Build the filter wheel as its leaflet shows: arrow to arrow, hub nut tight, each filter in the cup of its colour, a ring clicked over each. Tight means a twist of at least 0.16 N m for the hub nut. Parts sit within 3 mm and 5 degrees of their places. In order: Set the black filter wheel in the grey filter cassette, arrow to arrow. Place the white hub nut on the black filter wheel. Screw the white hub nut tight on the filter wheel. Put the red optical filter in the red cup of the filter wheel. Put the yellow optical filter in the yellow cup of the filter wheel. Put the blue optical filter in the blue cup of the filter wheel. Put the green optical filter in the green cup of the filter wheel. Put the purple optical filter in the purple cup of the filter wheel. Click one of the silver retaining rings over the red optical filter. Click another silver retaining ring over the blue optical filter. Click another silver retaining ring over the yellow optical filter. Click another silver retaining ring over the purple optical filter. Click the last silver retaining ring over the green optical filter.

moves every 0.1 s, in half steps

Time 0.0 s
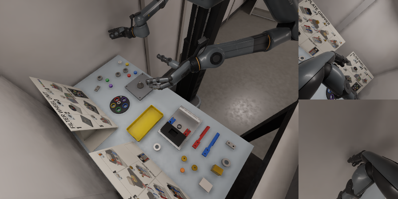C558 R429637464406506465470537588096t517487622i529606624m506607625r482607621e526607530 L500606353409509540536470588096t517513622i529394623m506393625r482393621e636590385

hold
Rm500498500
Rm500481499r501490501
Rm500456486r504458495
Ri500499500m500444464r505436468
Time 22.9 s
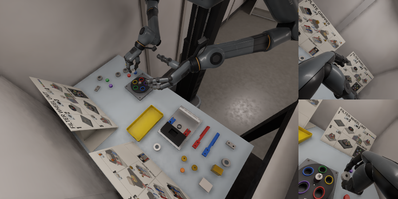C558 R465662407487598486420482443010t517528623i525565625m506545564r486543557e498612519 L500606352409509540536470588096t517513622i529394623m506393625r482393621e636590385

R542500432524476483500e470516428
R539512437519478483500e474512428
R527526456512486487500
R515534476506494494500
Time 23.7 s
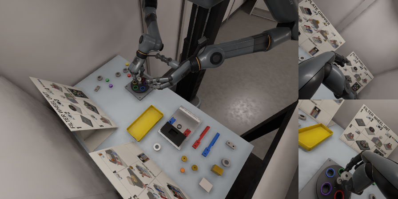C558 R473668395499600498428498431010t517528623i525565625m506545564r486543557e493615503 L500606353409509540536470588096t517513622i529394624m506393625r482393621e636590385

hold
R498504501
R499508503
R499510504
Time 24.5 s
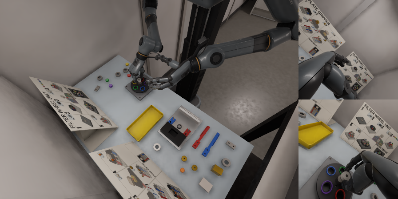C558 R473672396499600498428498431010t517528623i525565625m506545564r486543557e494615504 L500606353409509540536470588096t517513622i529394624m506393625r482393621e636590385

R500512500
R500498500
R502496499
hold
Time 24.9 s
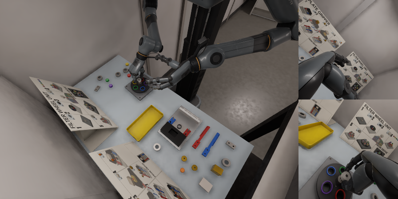C558 R473672396499600498428498431010t517528623i525565624m506545564r486543557e494615504 L500606352409509540536470588096t517513622i529394624m506393625r482393621e636590385

hold
hold
hold
R500502500
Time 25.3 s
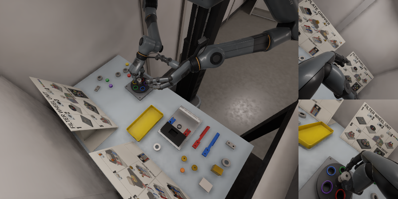C558 R473672396499600498428498431010t517528623i525565625m506545564r486543557e494615504 L500606353409509540536470588096t517513622i529394623m506393625r482393621e636590385

hold
R500504500
R500506500
hold
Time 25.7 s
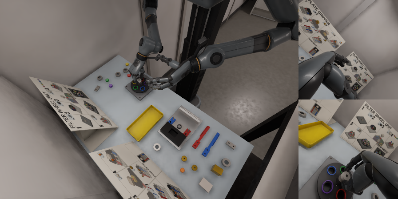C558 R473673396499600498428498431010t517528623i525565625m506545564r486543557e494615504 L500606352409509540536470588096t517513622i529394624m506393625r482393621e636590385

R500504500
R500504500t501512497
R500504500
R498504501
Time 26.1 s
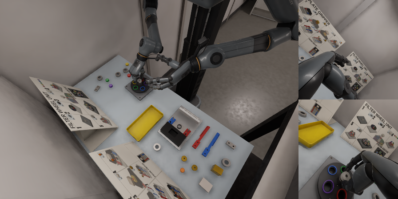C558 R473673396499600498428498431010t516528623i525564624m506545564r486543557e494615503 L500606352409509540536470588096t517513622i529394623m506393625r482393621e636590385

R498504501
R498506501
hold
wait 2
R496504501
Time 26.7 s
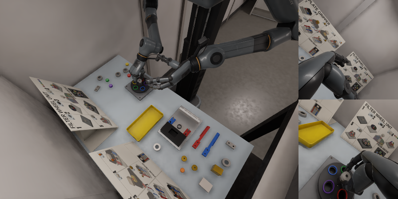C558 R473674396499600498428498431010t516528623i525564624m506545564r486543557e494615503 L500606353409509540536470588096t517513622i529394623m506393625r482393621e636590385

R499500503
R499502503
hold
R501504502
R501506502
hold
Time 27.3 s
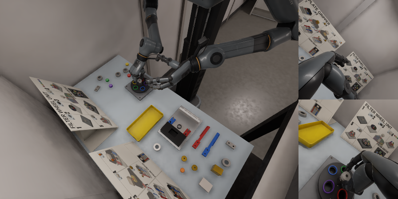C558 R473673396498600498428498431010t516528623i525564624m506545564r486543557e494615503 L500606353409509540536470588096t517513622i529394623m506393625r482393621e636590385

hold
R500502500
hold
R500500500
R499500498
R497500499
R496498499
Rt503513497
R498500501
R498502501
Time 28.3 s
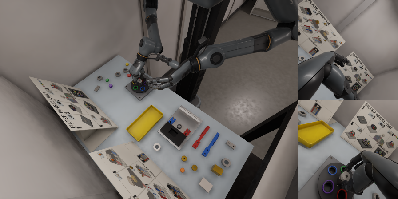C558 R473673396499600498428498431010t516527623i525564624m506545564r486543557e494615503 L500606352409509540536470588096t517513622i529394624m506393625r482393621e636590385

R498504501
R500506500
R500508500
hold
R498506501
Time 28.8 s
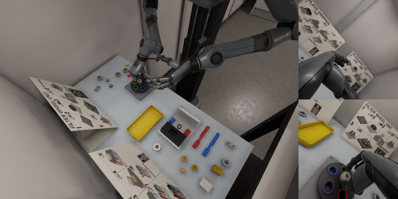C558 R473674396498600498428497431010t516528623i525564624m506545564r486543557e494615503 L500606353409509540536470588096t517513622i529394623m506393625r482393621e636590385

R497504503
R499504503
hold
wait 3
R499502504
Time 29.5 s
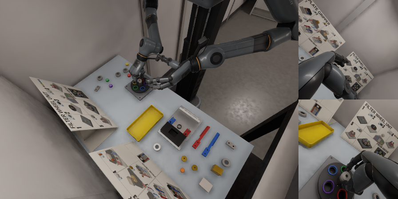C558 R473674396499600498428498431010t516528623i525564624m506545564r486543557e494615503 L500606353409509540536470588096t517513622i529394624m506393625r482393621e636590385

R502502506
hold
R501500504
hold
R501502502
R501504502
R501504502
R501506502
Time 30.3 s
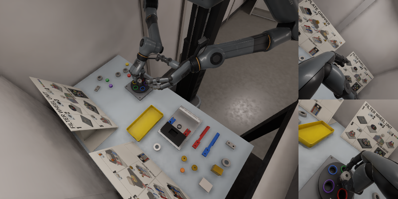C558 R473674396498600498428497431010t516529623i525565625m506545564r486543557e495615504 L500606353409509540536470588096t517513622i529394623m506393625r482393621e636590385

hold
R503504501
R504502499
hold
R502500499
R503498497
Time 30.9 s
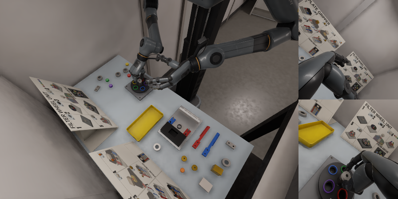C558 R473673396499600498428498431010t516529623i525565625m506545564r486543557e495615503 L500606353409509540536470588096t517513622i529394623m506393625r482393621e636590385

R502500495
R502498493
R501496497
R502500499
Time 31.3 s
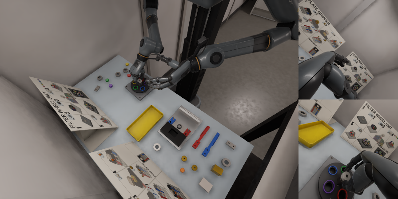C558 R473673396499600498428498431010t516528623i525565624m506545564r486543557e495615503 L500606353409509540536470588096t517513622i529394623m506393625r482393621e636590385

R502502499t505512497
R502504499
R502506499
R501506497
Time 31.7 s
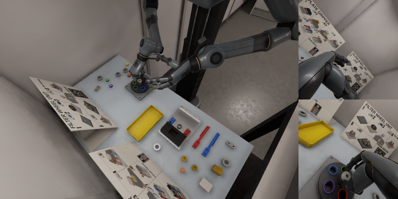C558 R473674396498600498428498431010t517528623i525565624m506545564r486543557e495615503 L500606353409509540536470588096t517513622i529394623m506393625r482393621e636590385

R501504496
R498502494
R499502498
R502502499
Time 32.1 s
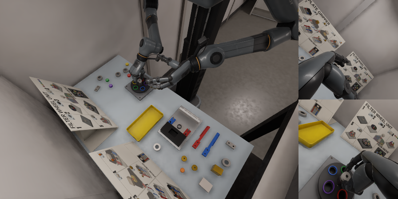C558 R473674396499600498428498431010t517527623i525564624m506545564r486543557e495615503 L500606353409509540536470588096t517513622i529394623m506393625r482393621e636590385

hold
R502504499
R501504502
R500504500
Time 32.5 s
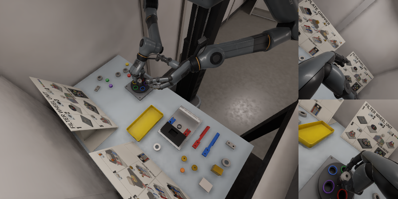C558 R473674396499600498428498431010t517528623i525564624m506545564r486543557e495615503 L500606353409509540536470588096t517513622i529394624m506393625r482393621e636590385

R497502499
hold
R495500498
R496498499
R499500503
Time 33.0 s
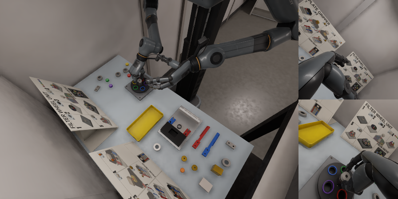C558 R473673396499600498428498431011t517527624i525564624m506545564r486543557e494615503 L500606353409509540536470588096t517513622i529394624m506393625r482393621e636590385

R499502503
R498504501t502514496i499490497
R500506500
hold
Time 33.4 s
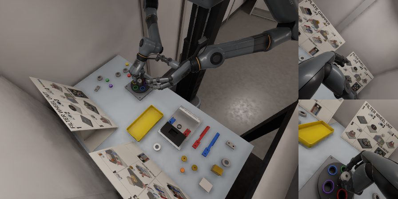C558 R473674396499600498428498431010t517527623i525564624m506545564r486543557e495615503 L500606353409509540536470588096t517513622i529394623m506393625r482393621e636590385

R496504501
R494502502
R495502504
R496502501
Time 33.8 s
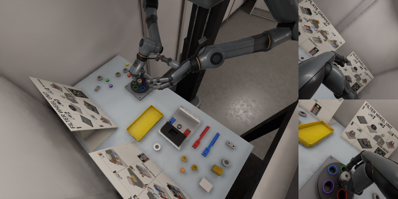C558 R473674396499600498428498431010t518528623i525564624m506545564r486543557e495615504 L500606352409509540536470588096t517513622i529394624m506393625r482393621e636590385

R498504501
R498506501
hold
R498506501
hold
R497504503
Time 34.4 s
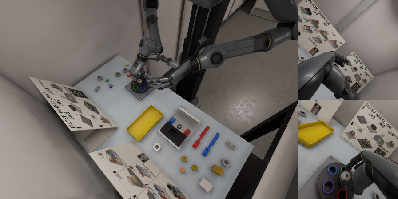C558 R473674396499600498428497431010t517528623i525564624m506545564r486543557e495615503 L500606353409509540536470588096t517513622i529394624m506393625r482393621e636590385

R497502503
R499504503
hold
R499506503
Rt501513497
R499506503
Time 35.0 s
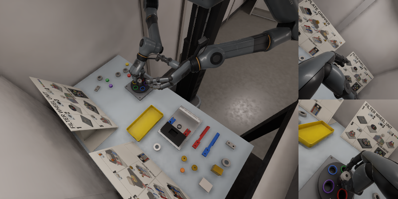C558 R473674396499600498428497431010t517528623i525564624m506545564r486543557e495615504 L500606353409509540536470588096t517513622i529394624m506393625r482393621e636590385

R499504504
hold
hold
R499504503
R499506503
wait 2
R501502504
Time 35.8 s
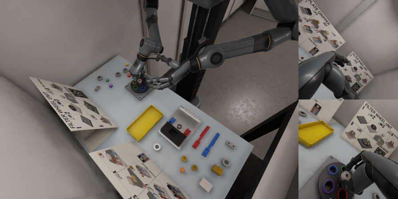C558 R473674396499600498428497431010t517529623i525565624m506545564r486543557e495615504 L500606353409509540536470588096t517513622i529394623m506393625r482393621e636590385

R502502506
R500502506
R501500504
R503500501
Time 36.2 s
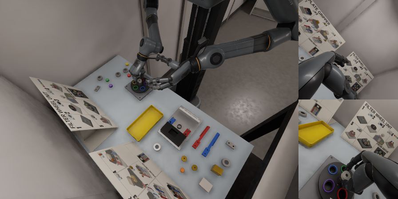C558 R473673396499600498428498431009t517530623i525566625m506545564r486543557e495615504 L500606352409509540536470588096t517513622i529394623m506393625r482393621e636590385

R503504501
hold
R503504501t502510498i499487496
R500506500
R503504501
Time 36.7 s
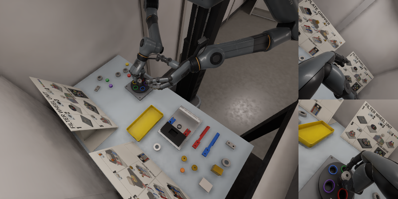C558 R473674396498600498428497431009t516529623i525565624m506545564r486543557e495615504 L500606353409509540536470588096t517513622i529394624m506393625r482393621e636590385

R504502501
hold
R502504499
hold
R502506499
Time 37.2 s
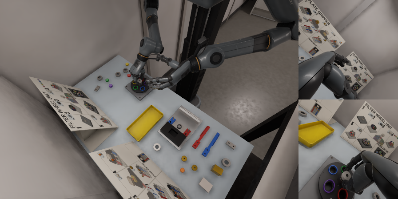C558 R473674396498600498428498431009t516529623i525565624m506545564r486543557e496615503 L500606353409509540536470588096t517513622i529394624m506393625r482393621e636590385

hold
R504502499
R504500499
R502502499
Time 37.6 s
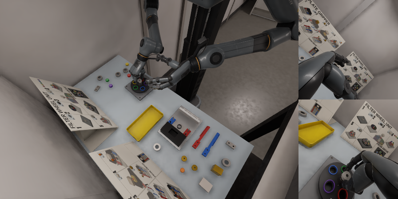C558 R473674396499600498428498431010t516529623i525565624m506545564r486543557e496615503 L500606353409509540536470588096t517513622i529394624m506393625r482393621e636590385

R502504499
R502506499
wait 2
R503502497t504511497
R501502497
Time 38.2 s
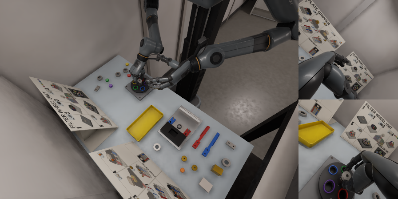C558 R473674396499600498428498431010t516529623i525565624m506545564r486543557e496615503 L500606353409509540536470588096t517513622i529394623m506393625r482393621e636590385

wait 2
R500504500
hold
R501504497
R502502493
hold
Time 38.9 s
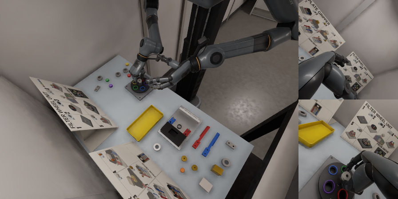C558 R473674396499600498428498431010t516528623i525564624m506545564r486543557e495615503 L500606353409509540536470588096t517513622i529394623m506393625r482393621e636590385

R502500493
R500498494
R501500497
hold
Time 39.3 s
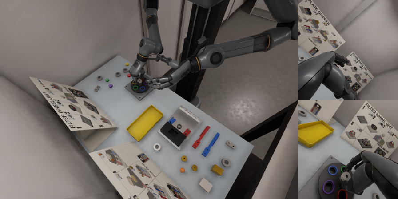C558 R473674395499600498428498431010t516527623i525563624m506545564r486543557e495615503 L500606353409509540536470588096t517513622i529394623m506393625r482393621e636590385

R499502498t504514497i499490497
R499504498
R501504497
R501504496
R500502494
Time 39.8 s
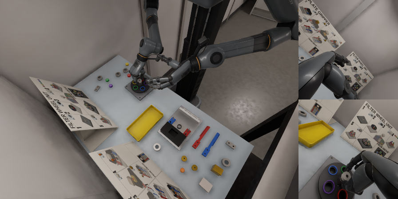C558 R473674395499600498428498431010t516527624i525563624m506545564r486543557e495615503 L500606353409509540536470588096t517513622i529394624m506393625r482393621e636590385

R498500494
R499500498
R500502500
R499504498
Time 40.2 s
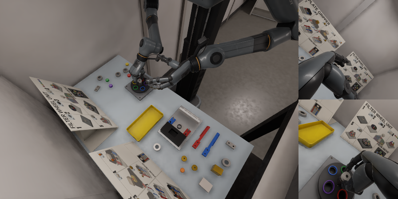C558 R473674395499600498428498431010t516527624i525563624m506545564r486543557e495615503 L500606353409509540536470588096t517513622i529394623m506393625r482393621e636590385

hold
R499504498
R497502497
R497500499
R497502499
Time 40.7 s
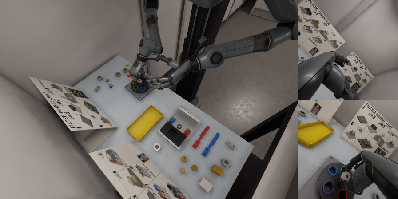C558 R473674396499600498428498431011t517527624i525563624m506545564r486543557e495615503 L500606353409509540536470588096t517513622i529394623m506393625r482393621e636590385

R497504499
R498504501
hold
R497504499
R496502499
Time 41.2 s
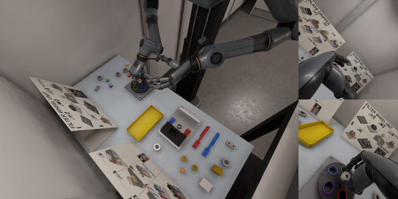C558 R473674396499600498428498431011t517527624i525563624m506545564r486543557e495615503 L500606353409509540536470588096t517513622i529394623m506393625r482393621e636590385

R493502498
R496502499
R498504501
hold
R498506501
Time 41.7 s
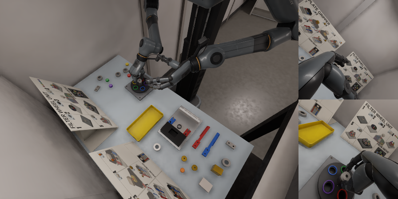C558 R473674396499600498428498431011t517527624i525563624m506545564r486543557e495615503 L500606353409509540536470588096t517513622i529394623m506393625r482393621e636590385

hold
R496504501
R494502502
R496502501
R498504501
hold
R496506501
hold
R495504504
